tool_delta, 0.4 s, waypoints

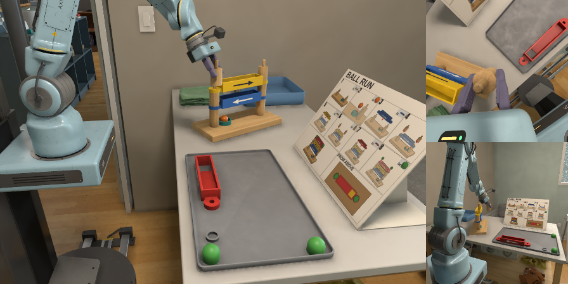R 4 238 956, 50 83 -26, -46 -1 -89, 34. Base. Camera 496, 0 44 90, 100 0 0

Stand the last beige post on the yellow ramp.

R460422475513500482466 B500500500
